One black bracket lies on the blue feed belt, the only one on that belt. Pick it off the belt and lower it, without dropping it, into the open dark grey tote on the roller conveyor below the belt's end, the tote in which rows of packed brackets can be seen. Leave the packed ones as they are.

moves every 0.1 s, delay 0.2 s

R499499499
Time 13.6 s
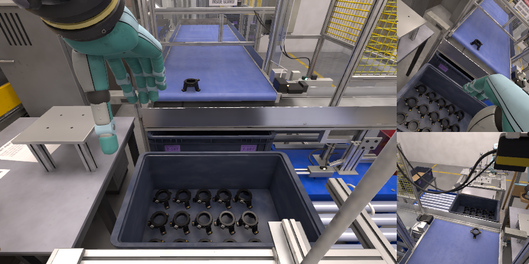C537 R477536306500600500500500600096t515488623i521606624m504606625r487607622l472604602e387497290

hold
R499499499i501500500r500489501l500498501
Ri502500500m501500500r500458494l502476507
Ri502500500m502500500r502437467l506446496
Rm502500500r503451448l507440468
Rl505463455
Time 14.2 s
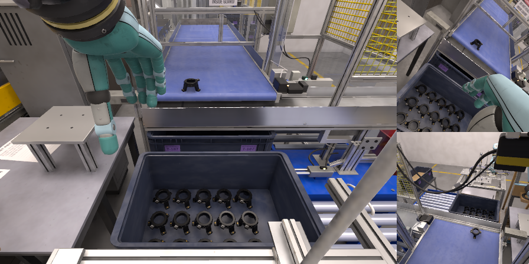C537 R477536306500600500500500600096t515488623i523605624m505606625r487575620l473588608e387497291

Rl501490466
Rl500500486
Rr500500495l500501494
R498500504500500499500
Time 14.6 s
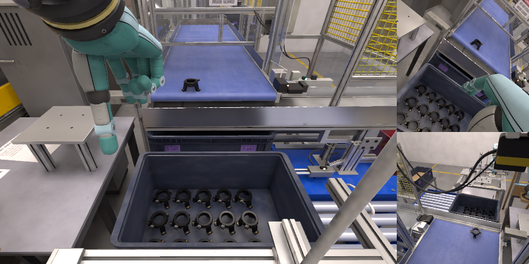C537 R477536306500600500500500600096t515488623i523606624m506606625r490540571l478538564e387497291

R498501512501499498500r500500498
R498503521501498497500r500500499
R498506527501497497500t500501500m500499500
R498507531501497496500
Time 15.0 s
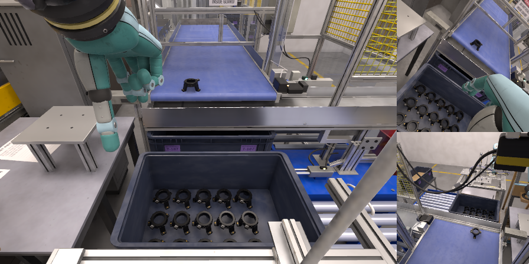C537 R477536308501600500499500600096t515488623i523606624m506606625r490540567l479539560e387497291

R498508535501497496500i500499500m500499500
R498508538502497495500
R498508541502497495500t501502501i500498501m500498500
R498509543502496494500t502501501i501500501m500499500
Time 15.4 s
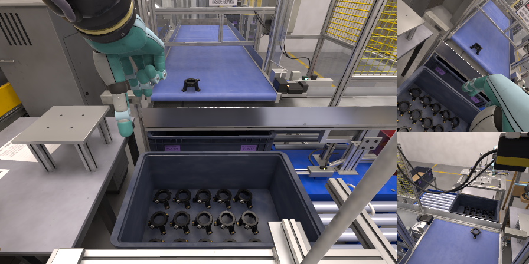C537 R477539319505600501496499600096t515489623i523605624m506605625r490540566l479539560e384496292

R499509545502496494500t500502501i500498501m500498500
R499510546502496494500t499500500i500499500m500499500
R498510547502496494500t499500500
R497510547502496494500
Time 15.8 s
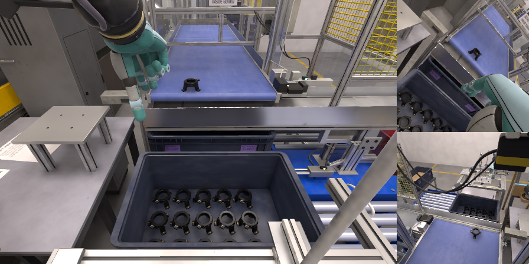C537 R477543334511599504491497600096t516490624i524603625m506604625r490540566l479539560e383496295

R496510548503495494500
R496510548503495494500t500501500
R498509549503496494500
R498509550502496493500t500502501i500503499m500498500
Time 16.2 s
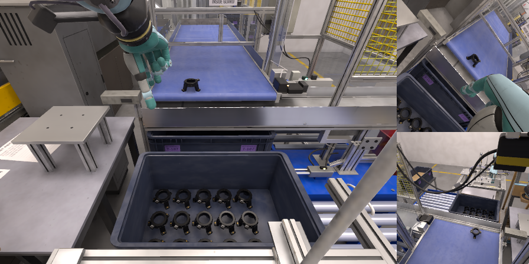C537 R476546351518598507486496599096t515490624i523599626m506603625r490540566l479539560e382496298

R499510549502496493500t499500500
R498511548502495493500m500499500
R498511547502496494500i501504499
R498510545502496494500t500501500m500499500
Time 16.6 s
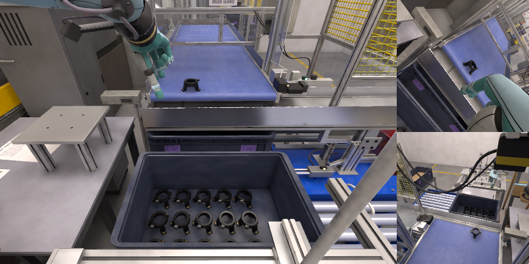C537 R476550368525596510480495598094t515492624i523599626m506602625r490540566l479539560e384497301

R498508544502496495500
R499508542502496495500i500499500
R499507540502497495500t500501500i500499500
R498507537502497495500i500499500
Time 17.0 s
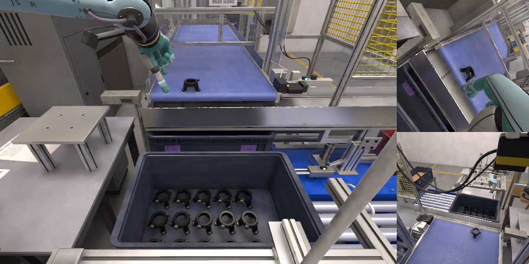C537 R476554384530595513475494597094t515493624i524602625m506601625r490540566l479539560e387498306

R497507534502497495500
R497506531502497496500t500502500m500499500
R498505528502497496500t500501500i500499500
R498504521t500499500
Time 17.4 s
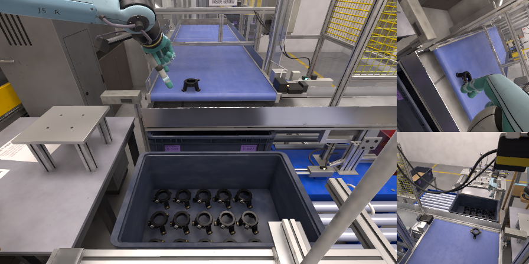C537 R476556397534593516471494596092t515494624i524601626m506601625r490540566l479539560e390500311

Rt500499500
R499500503
hold
hold
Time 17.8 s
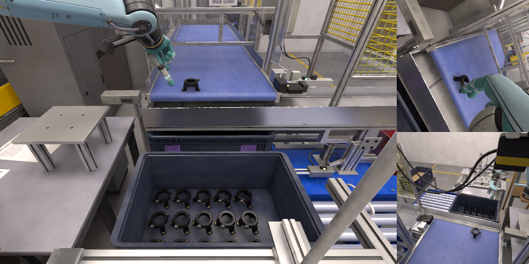C537 R476558404536591518469494595091t515494624i524600626m506600625r490540566l479539560e392502314

hold
hold
R499498498
R498497498
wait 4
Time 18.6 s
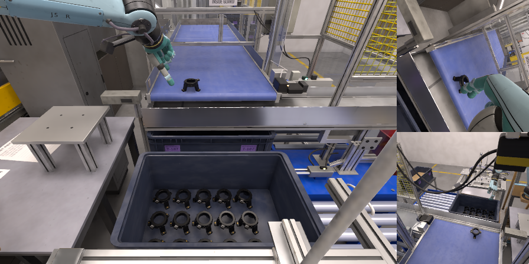C537 R476558404536591518469494595091t515494624i524600626m506600625r490540566l479539560e392501314

R499499499
Re502494498
R499500499e503489498
Re503484498
Re504482499
Re504480499
Re505479499
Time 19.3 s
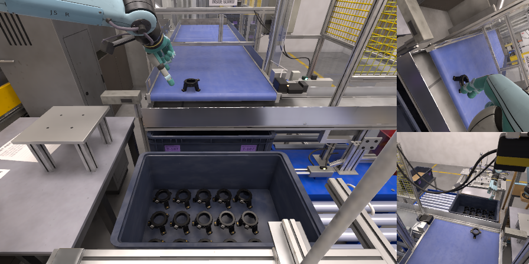C537 R476558404536591518469494595091t515494624i524600626m506600625r490540566l479539560e392499314

Re505478499
Re506479499
R499499499e506480499
R499498499e505483499
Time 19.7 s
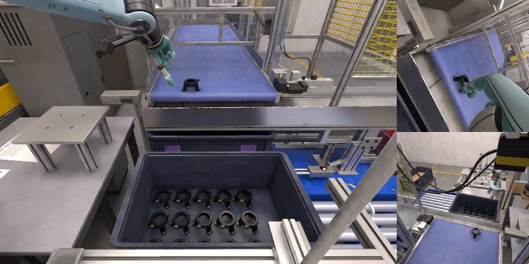C537 R476558404536591518469494595091t515494624i524600626m506600625r490540566l479539560e394492314

Re504486499
hold
Re502494500
hold
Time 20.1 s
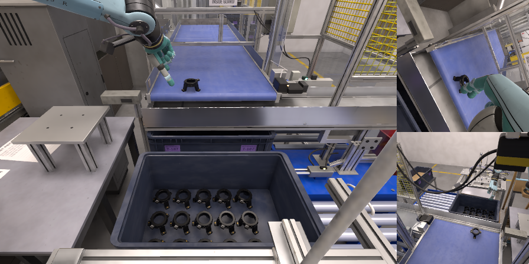C537 R476558404536591518469494595091t515494624i524600626m506600625r490540566l479539560e396486313

hold
hold
hold
R500501506500500499500
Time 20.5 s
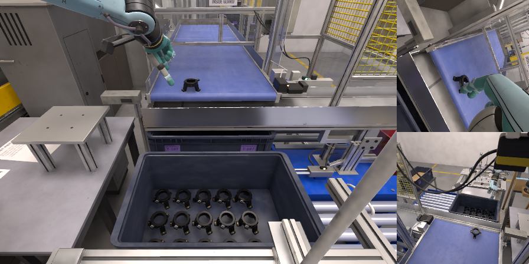C537 R476558404536591518469493595091t515494624i524600626m506600625r490540566l479539560e396484313

R500504513501499498500
R500507521501498497500
R500507525501498497500
R501508529501498497500
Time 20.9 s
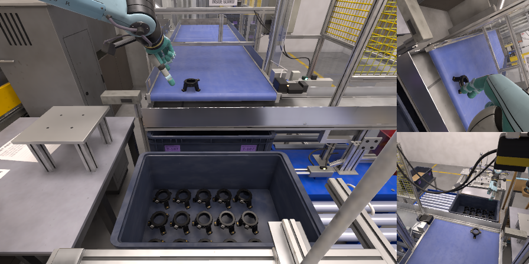C537 R476559406537591519468494595091t515494624i524600626m506600625r490540566l479539560e397485314

R501509532502498496500
R501510535502498496500
R500510538502498496500
R501512539502498495500
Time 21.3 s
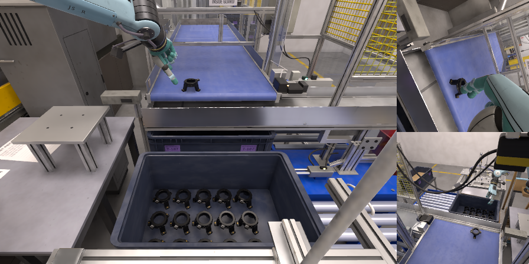C537 R477562417540589521466494594091t515494624i524600626m506600625r490540566l479539560e400488319

R501513541502497495500
R501515541502497495500
R501514542502497495500
R501514542502497495500
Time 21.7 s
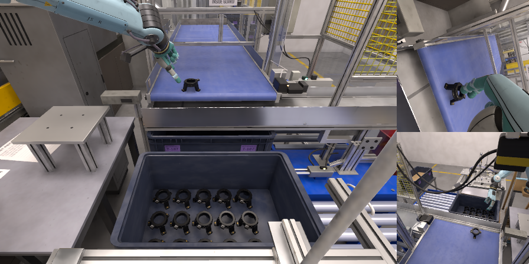C537 R478566430544587524463494593091t515494624i524600626m506600625r490540566l479539560e404493327

R501512542502497495500
R501513542502497495500
R501513541503498495500
R501513539503498495500
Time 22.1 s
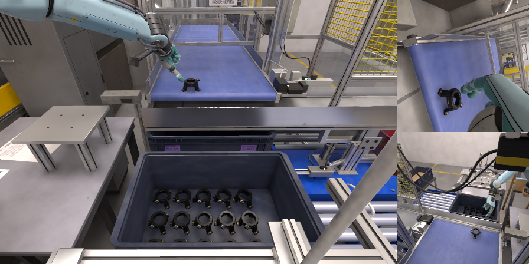C537 R479572445548584527459494591091t515494624i524600626m506600625r490540566l479539560e409501336

R501511537502498495500
R502511536502497496500
R502511534502497496500
R502511532502498496500
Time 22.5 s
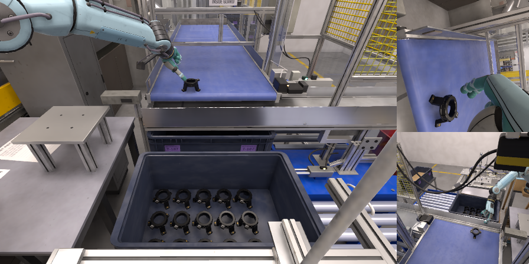C537 R480576459551580530457494590091t515494624i524600626m506600625r490540566l479539560e411510345

R501509530502498496500
R501508527
R501507522501499497500
R500504514501499498500
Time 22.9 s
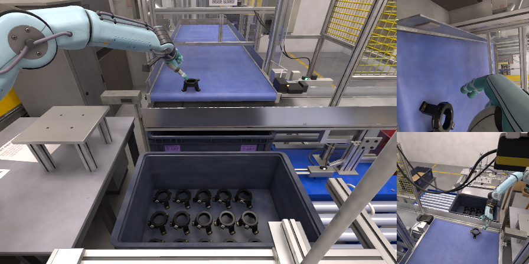C537 R481580471554578533454495589091t515494624i524600626m506600625r490540566l479539560e413520354

hold
hold
hold
hold
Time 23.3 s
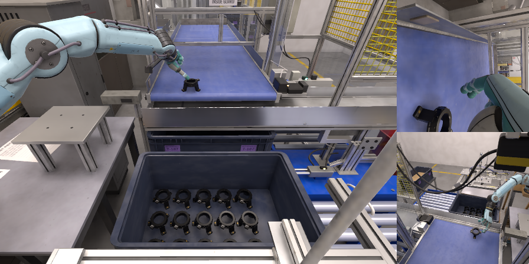C537 R481582476555576534453495588091t515494624i524600626m506600625r490540566l479539560e413527359

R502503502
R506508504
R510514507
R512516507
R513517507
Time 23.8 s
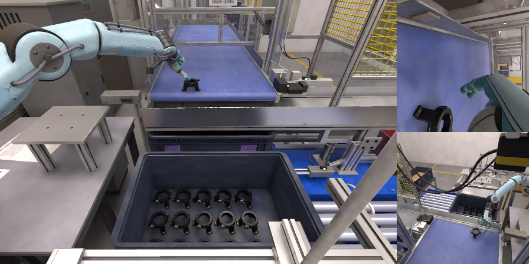C537 R483584477555576534453495588091t515494624i524600626m506600625r490540566l479539560e414529359

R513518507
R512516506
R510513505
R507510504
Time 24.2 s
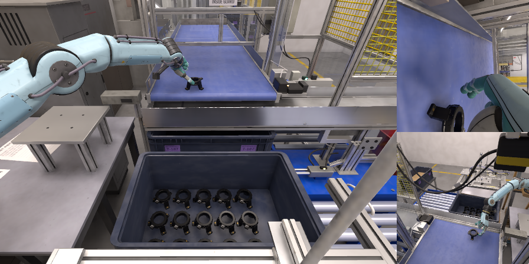C537 R487591480555577534453495588091t515494624i524600626m506600625r490540566l479539560e417539363

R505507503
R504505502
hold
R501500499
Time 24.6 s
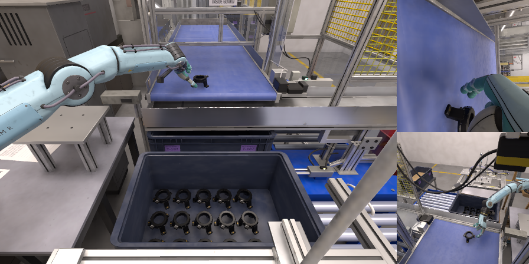C537 R490595481555577534453495588091t515494624i524600626m506600625r490540566l479539560e419548365

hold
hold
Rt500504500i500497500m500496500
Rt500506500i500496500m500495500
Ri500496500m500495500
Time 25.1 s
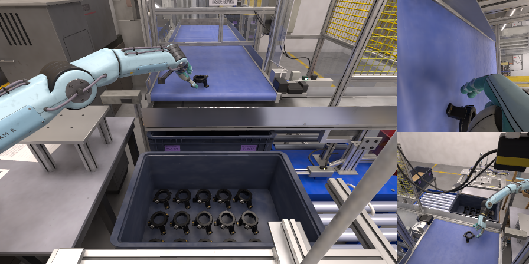C537 R491595481555576534453495588091t515494624i524600626m506600625r490540566l479539560e420550366

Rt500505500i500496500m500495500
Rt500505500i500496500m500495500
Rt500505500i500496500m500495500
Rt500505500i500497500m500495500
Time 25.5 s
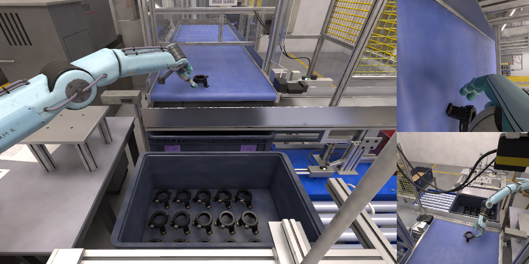C537 R491595481555576534453495588079t515500624i524594626m506594625r490540566l479539560e420550366

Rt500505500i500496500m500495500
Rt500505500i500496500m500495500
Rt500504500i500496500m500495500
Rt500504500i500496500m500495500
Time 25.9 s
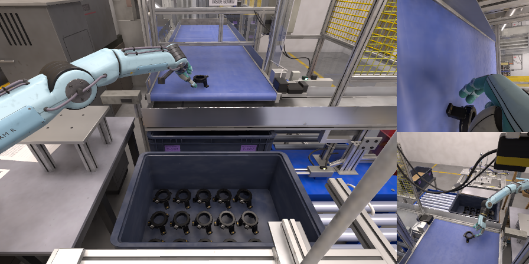C537 R491595481555576534453495588067t515507624i524590626m506588625r490540566l479539560e420550366

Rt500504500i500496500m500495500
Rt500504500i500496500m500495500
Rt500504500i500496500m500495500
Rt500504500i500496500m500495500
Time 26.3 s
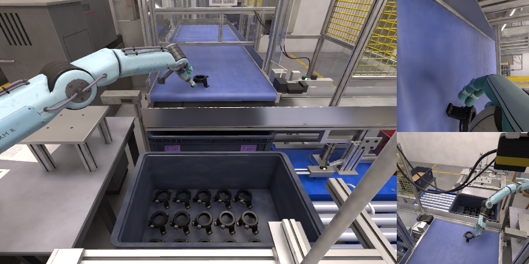C537 R491595481555576534453495588056t515512624i524584626m506581625r490540566l479539560e420550366

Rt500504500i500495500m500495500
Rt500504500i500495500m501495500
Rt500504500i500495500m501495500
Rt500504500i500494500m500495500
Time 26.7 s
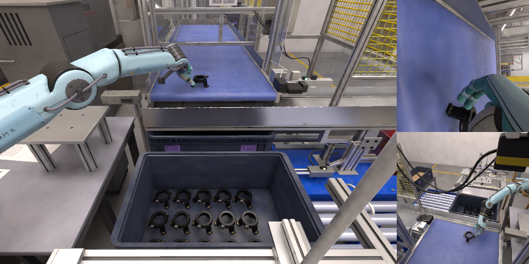C537 R491595481555576534453495588046t515516624i524579626m506575625r490540566l479539560e420550366

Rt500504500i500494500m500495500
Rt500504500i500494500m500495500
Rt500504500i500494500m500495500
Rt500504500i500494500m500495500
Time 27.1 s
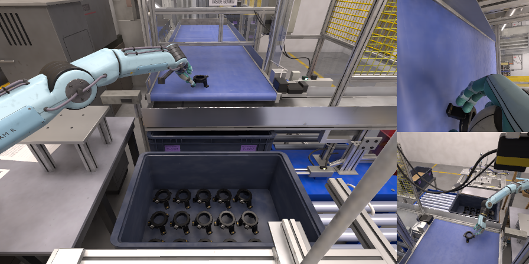C537 R491595481555576534453495588034t515521624i524572626m506568625r490540566l479539560e420550366

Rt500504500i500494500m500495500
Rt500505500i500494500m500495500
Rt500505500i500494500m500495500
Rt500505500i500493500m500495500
